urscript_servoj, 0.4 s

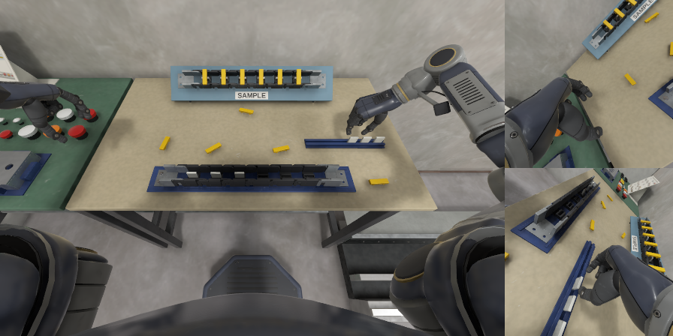R joints 54 82 -81 54 116 -92 -89, 525 -335 911, 0 0 -100, 0 100 0, 19, tips 15 23 124, 15 70 125, 6 44 74, -10 40 66, -21 39 60. L joints 90 81 -61 97 88 -83 -6, 433 436 1032, 0 0 -100, -98 17 0, 64, tips 15 -7 125, 24 -86 126, 6 -86 126, -10 -40 66, -21 -40 59. Torso joints 523. Base. Head 0 58. Camera 102 1 1370, 53 0 -85, 0 -100 0
servoj([0.9511, 1.4396, -1.4175, 0.9450, 2.0259, -1.6138, -1.5611]) # right
rq_move(205) # right
set_thumb([0.015, 0.023, 0.124]) # right
set_index([0.015, 0.070, 0.125]) # right
set_middle([0.006, 0.044, 0.074]) # right
set_ring([-0.010, 0.040, 0.066]) # right
set_little([-0.021, 0.039, 0.060]) # right
servoj([1.5675, 1.4201, -1.0593, 1.6938, 1.5353, -1.4492, -0.1022]) # left
rq_move(85) # left
set_thumb([0.015, -0.007, 0.125]) # left
set_index([0.024, -0.086, 0.126]) # left
set_middle([0.006, -0.086, 0.126]) # left
set_ring([-0.010, -0.040, 0.066]) # left
set_little([-0.021, -0.040, 0.059]) # left
set_torso([0.523])
set_base([0.000, 0.000, 0.0000])
set_head([0.0017, 1.0128])

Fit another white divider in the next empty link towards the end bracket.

servoj([0.9486, 1.3988, -1.4263, 0.9366, 1.9973, -1.5902, -1.5857]) # right
rq_move(206) # right
set_thumb([0.015, 0.024, 0.124]) # right
rq_move(84) # left
set_thumb([0.015, -0.008, 0.125]) # left
set_index([0.024, -0.087, 0.126]) # left
set_middle([0.006, -0.087, 0.126]) # left
set_base([0.000, 0.000, 0.0004])
set_head([-0.0009, 1.0101])
